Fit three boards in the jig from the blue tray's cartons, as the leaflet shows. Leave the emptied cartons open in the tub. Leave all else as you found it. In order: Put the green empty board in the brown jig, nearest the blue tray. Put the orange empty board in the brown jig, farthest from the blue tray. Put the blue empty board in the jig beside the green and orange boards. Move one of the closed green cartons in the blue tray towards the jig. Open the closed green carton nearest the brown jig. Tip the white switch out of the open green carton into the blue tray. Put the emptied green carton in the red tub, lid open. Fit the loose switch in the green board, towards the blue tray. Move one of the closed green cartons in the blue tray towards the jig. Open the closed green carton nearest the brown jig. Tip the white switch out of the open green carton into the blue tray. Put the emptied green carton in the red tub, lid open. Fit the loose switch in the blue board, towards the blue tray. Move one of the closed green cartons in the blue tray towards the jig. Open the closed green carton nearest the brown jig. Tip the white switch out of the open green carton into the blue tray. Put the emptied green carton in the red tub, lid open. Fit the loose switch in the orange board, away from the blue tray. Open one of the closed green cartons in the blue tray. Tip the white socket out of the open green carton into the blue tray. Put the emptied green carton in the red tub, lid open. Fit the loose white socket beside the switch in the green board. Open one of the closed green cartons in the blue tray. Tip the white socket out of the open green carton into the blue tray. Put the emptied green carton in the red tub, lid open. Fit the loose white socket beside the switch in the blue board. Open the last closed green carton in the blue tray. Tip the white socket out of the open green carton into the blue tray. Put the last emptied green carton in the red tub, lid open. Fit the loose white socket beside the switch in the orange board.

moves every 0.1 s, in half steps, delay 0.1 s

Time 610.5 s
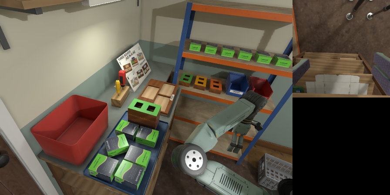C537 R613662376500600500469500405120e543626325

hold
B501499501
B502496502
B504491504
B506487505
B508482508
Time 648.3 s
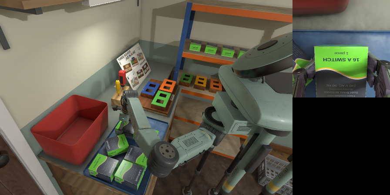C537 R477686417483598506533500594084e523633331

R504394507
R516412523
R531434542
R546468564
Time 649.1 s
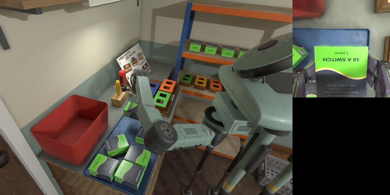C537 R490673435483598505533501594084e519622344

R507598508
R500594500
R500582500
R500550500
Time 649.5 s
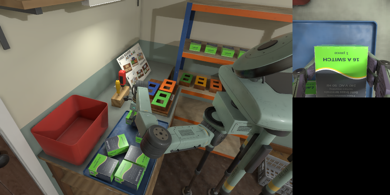C537 R490693436484598505533500594084e516630344

R500516500
R500502500
hold
R500502500500500500514
R500502500500500500512
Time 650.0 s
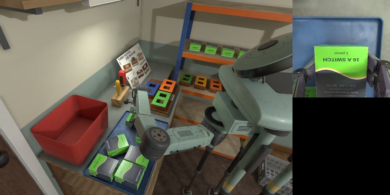C537 R490694436484598505533500594084e516631344

hold
hold
hold
hold
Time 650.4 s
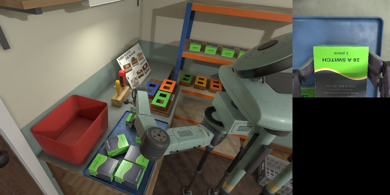C537 R490695436484598505533500594096e516631344

R497500499499500498500
R482502505495498487500
R468504509492492474500
R469504511492474474500
R481502506496462484500
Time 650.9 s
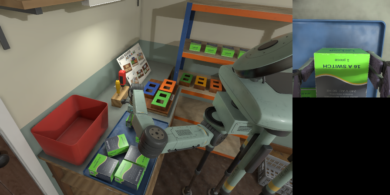C537 R486695437495600502529500596096e512633350

R492500502499470494500
hold
hold
R500500500500500500500
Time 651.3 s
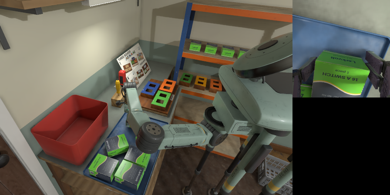C537 R484695438500600500513500599096e511632351

R500498500500500500480
hold
hold
hold
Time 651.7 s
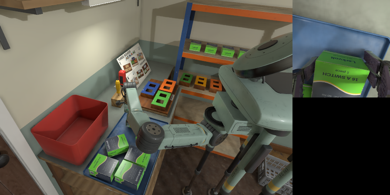C537 R484695438500600500513500599089e511632351

hold
hold
hold
hold
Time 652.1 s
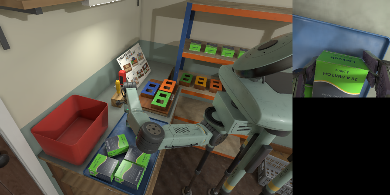C537 R484695438500600500513500599086e511632351

R500502500499500503500
R498504501502500512500
R495504503509500525500
R491506505513500534500
R489506504516500539500
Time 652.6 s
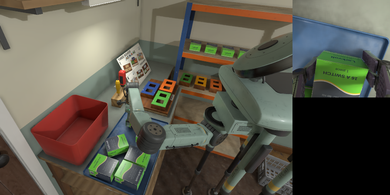C537 R484695438489599503513499599086e514630348

R489508504517502541500e520500459
R488506502519502545500
R489506504520502546500
R489504504519502545500
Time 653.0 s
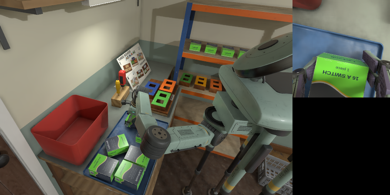C537 R482695438462592512514493599086e517629341

R489502504519502545500
R490502503518502543500
R493502504517500541500
R493502504515500535500
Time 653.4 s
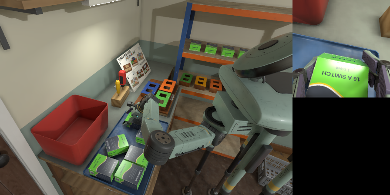C537 R480695439437575521518488598085e519631338

R496504505513500523500
hold
hold
hold
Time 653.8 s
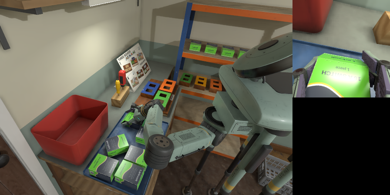C537 R479694439428565524520486597084e519633337

R500502500500500500500
hold
hold
hold
R500500500500500500500
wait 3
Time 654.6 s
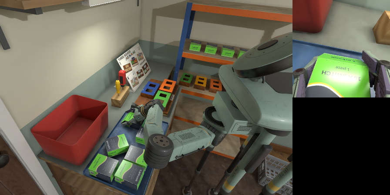C537 R479694439428565524520487597084e519633337

R500500500500500500514
hold
hold
hold
hold
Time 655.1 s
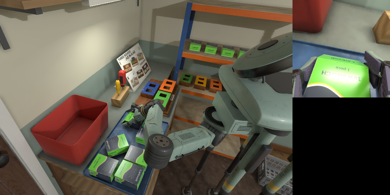C537 R479694439428565524520487597098e519633337

hold
hold
hold
R500500500498504501500
R502504499485516502500
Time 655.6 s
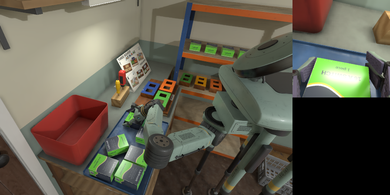C537 R479694439428565524520487597098e519633337

R505506497470528496500e508480502
R513504495466524478500e503486505
R521500493472512456500e501484509
R526498492477504444500
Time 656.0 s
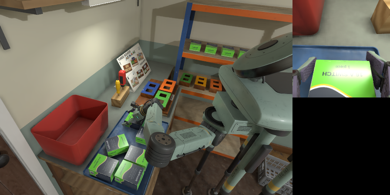C537 R481695439438576521534502594098e520629338

R528498493481500442500
R528498493481500442500
R527498494481500446500
R516498496486500464500
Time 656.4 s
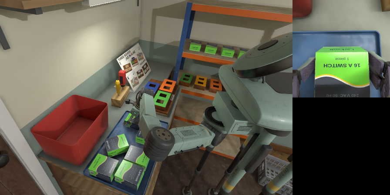C537 R487695437473596509535501594098e517627343

hold
R502500499
hold
R500500500500500500478
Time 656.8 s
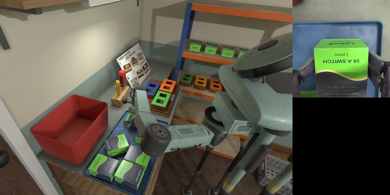C537 R488695437484599506535501593098e516627345

hold
hold
hold
hold
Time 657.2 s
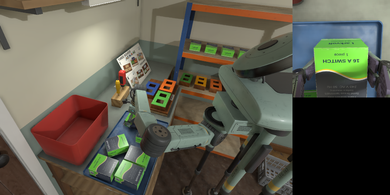C537 R488694437484599506536501593086e516627345

hold
hold
hold
R503498501498498497500
R518484499494498481500
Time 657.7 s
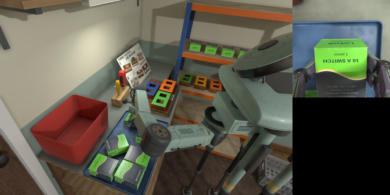C537 R488694437484599505536501593084e516627345

R538470499488500468500
R564468495486502464500
R581474493487500466504
R575482494487500466500
